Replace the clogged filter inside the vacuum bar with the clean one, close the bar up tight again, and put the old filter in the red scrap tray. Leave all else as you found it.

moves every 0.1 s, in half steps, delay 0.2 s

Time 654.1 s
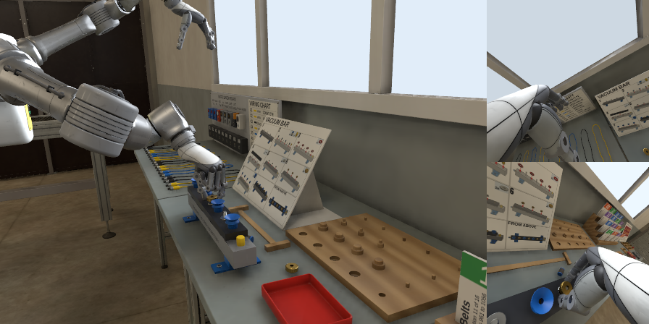C515 R473583481500600501586501450015t515530634i517572636m507549567r489547560e436520406 L459479588501600502415502447104t509510633i525388635m506387635r489387631e365448620

Rt499494500i500506500m500499504r500498503
Rt499496500i500506500m500499506r500497507
Ri500503500m499499506r500497507
R498496501500496500500m499500507r500499506
R498496501500484500500i500499500m500500506r500500504
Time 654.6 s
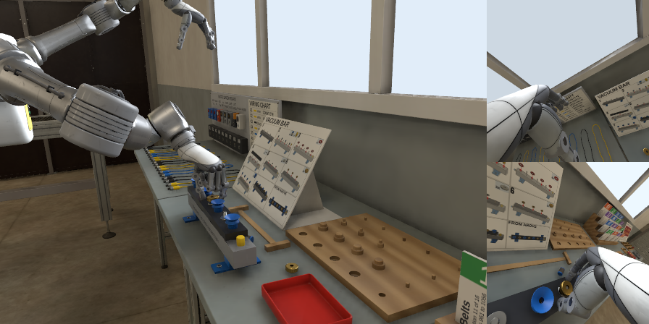C515 R473583481500600501586501450022t514525634i517578636m507548573r489544566e436520406 L459479588501600502415502447104t509510633i525388635m506387635r489387631e365448620

R498498501500470500500m500500502r500500503
R497498499500452500500m500500502e487458467
R497498499500436500500m500500502r500500501
R497496499500422500500
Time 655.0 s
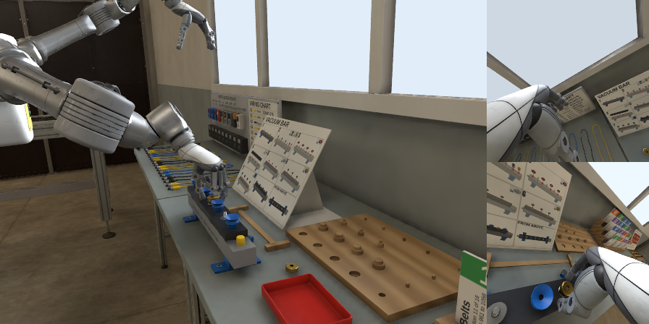C515 R474583481499600501595501468022t514524634i517578636m507547577r489543571e434515402 L459479588501600502415502447104t509510633i525388635m506387635r489387631e365448620

R497496499502412499500
R496496498502406499500m500500501
R496498498503402501500
R497496499503404501500
